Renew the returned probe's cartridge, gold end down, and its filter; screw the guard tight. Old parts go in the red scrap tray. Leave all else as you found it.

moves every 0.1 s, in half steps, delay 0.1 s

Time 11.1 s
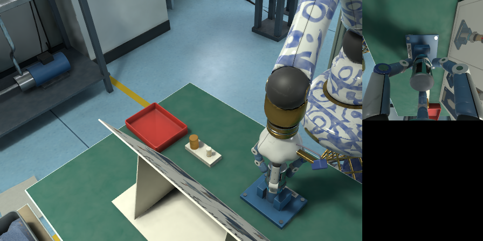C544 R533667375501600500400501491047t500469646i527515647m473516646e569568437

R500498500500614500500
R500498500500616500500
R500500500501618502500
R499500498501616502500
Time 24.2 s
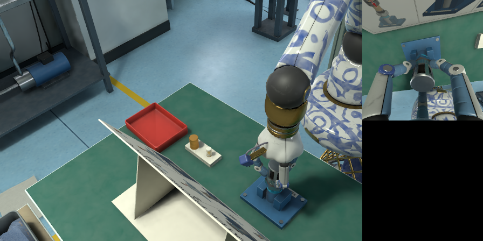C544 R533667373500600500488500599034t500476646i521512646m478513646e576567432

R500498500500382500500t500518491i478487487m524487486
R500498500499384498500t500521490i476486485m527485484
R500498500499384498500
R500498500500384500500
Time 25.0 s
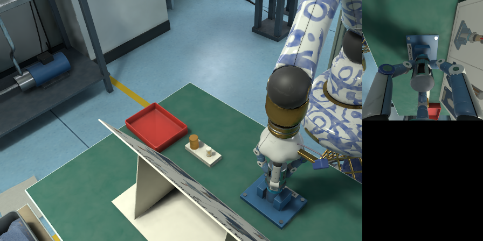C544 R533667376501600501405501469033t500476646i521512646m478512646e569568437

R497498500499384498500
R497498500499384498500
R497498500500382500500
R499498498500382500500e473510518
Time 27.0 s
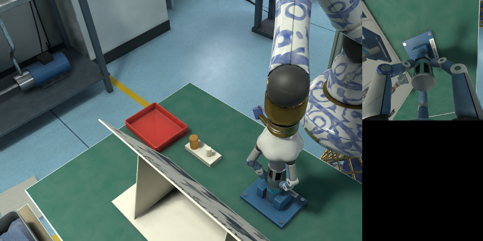C544 R530666374500600500597500474040t500473646i525513646m476515646e554574447

R500500500500616500500m498500500
R502500499500616500500t500499501m499500501
R500500500500616500500i501500501
R500498500500616500500t500499501m499500501
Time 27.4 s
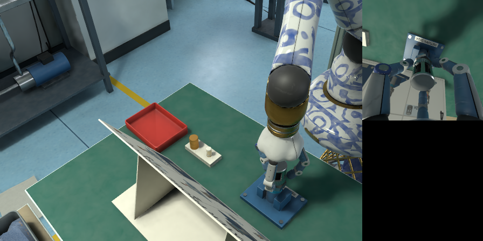C544 R531666375500600500541500409045t500470646i526515646m474516646e561571443

R500498500500618500500t500499500
R500498500500616500500e516494488
R498500501500614500500
R498500501500616500500
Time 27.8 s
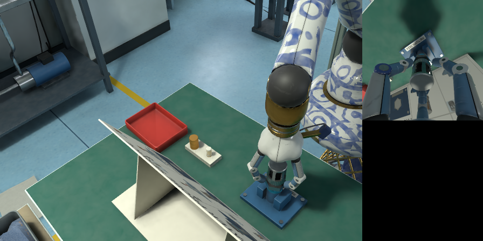C544 R532666376500600500455500411047t500469647i527515647m473516647e566569440

R500498500500616500500
R501498502500616500500
R501500502500616500500
R500500500500616500500
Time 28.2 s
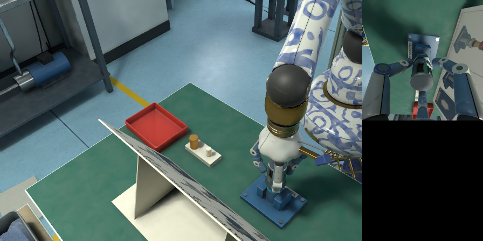C544 R533666376501600500402501479047t500469647i527515647m473516647e570568437

R500500500500614500500
R501500502500616500500
R501500502500616500500
R500500500500618500500
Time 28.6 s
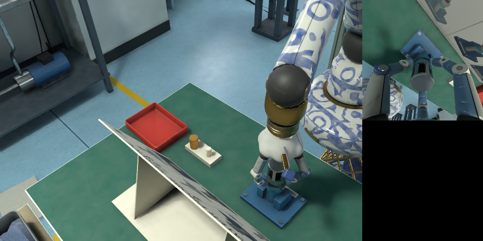C544 R534666374501600499422501563047t500468647i527515647m473516647e574567434

R500498500500612500500
R500498500501604502500t500501500i499500500m501499500e508500493
R500498500501576502500t500505500i495497500m505497500
R499500498500536500500
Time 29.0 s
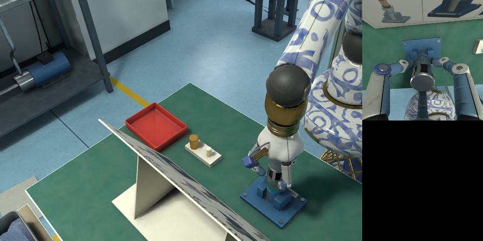C544 R533666373500600499496501600047t500469647i527515647m473516647e576567432

R500500500t500505500i495497500m505497500
Rt500505500i495497500m501500500
R500500500500500500500t500501500i497499499m503499499
Rt500508497i489494495m512493495
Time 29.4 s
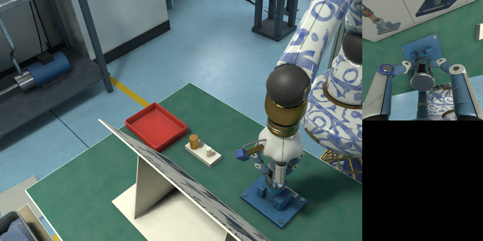C544 R533666373500600499512501599037t500474647i523513647m476514647e577567432

Rt500513494i482490491m519489491
R500500500500474500500t500514494i481489490m520488490
R500500500500432500500
R500498500500402500500
R500498500500390500500t500515493i479488489m522488489
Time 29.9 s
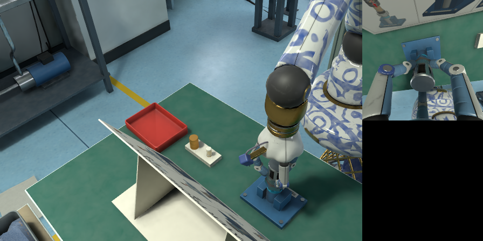C544 R533666373500600500488501599034t500476646i521512646m478512646e576567432

R500498500500384500500t500518492i477487487m525487487
R500498500500380500500t500520491i475485485m527486485
R498498501500384500500
R498498501499382498500
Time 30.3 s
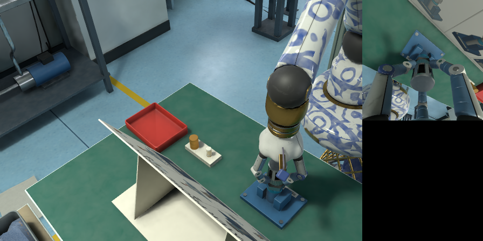C544 R534666374500600500416500555033t500476646i521512646m478512646e573567434

R498498501499384498500
R498498501500382500500e478504517
R500498500500382500500
R498498501500382500500
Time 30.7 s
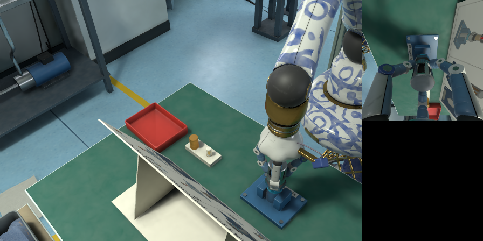C544 R533666376501600500405501469033t500476646i522511646m479512646e569568437

R500498500500382500500
R499498498500382500500t500520490i473487485m525485485
R497498500500382500500
R497498500500384500500
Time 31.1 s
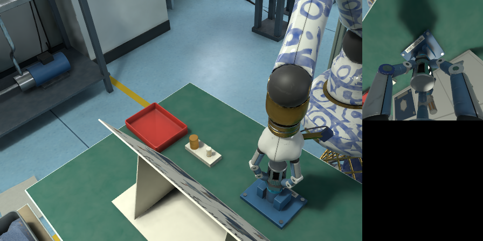C544 R532666376500600501466501406033t500476646i522511646m479512646e565569440

R499498498500384500500e469512519
R499498498500384500500
R499496498500382500500
R497496497500382500500
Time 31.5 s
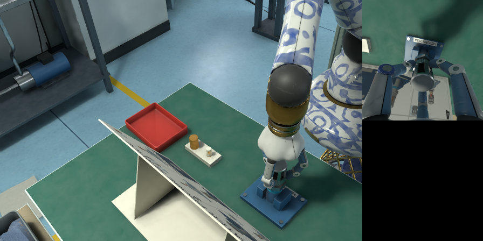C544 R531666375499600501551501414033t500476646i522512646m479512646e559571444

R497496497500382500500
R499494498500382500500
R499496498500388500500
R500498500500394500500
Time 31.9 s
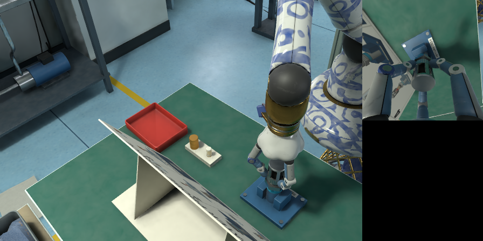C544 R530665373499600500599501487033t500476646i522512646m479513646e553575448

R501498502500428500500e475520514
R501498502500468500500
hold
Rt500516493i477489488m522486488
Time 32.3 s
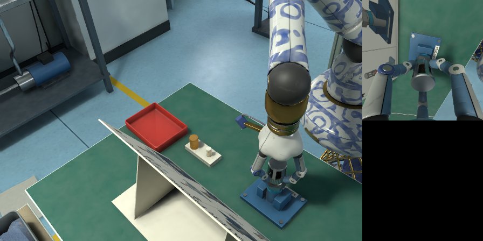C544 R531665373499600500591501541033t500476646i521512646m479513646e548579451

Rt500513495i480491491m518489491
R500488500
R500472500
R498460501
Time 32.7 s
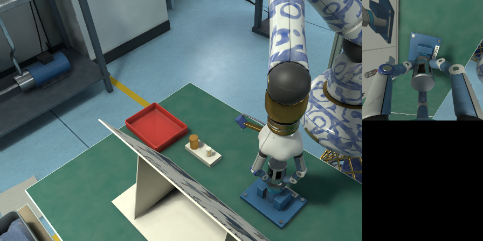C544 R531664373499600499591501540033t500476646i521512646m478512646e548578451

R498452501t500515494i479490490m520488490
R495448507500520500500t500517492i477489487m522487488
R490448516502550499500t500519491i474487485m524485486
R479466534502576499500t500520491m526485485
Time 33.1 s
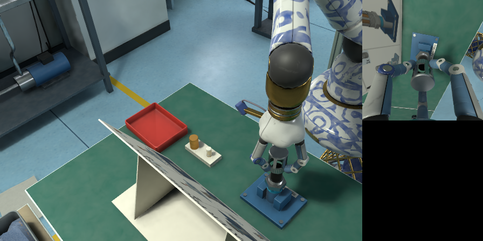C544 R530654373499600499594501535033t500476646i521512646m478512646e552575452

R469492556500594500500
R464522568500602500500
R464548568500602500500
R467566560502604499500
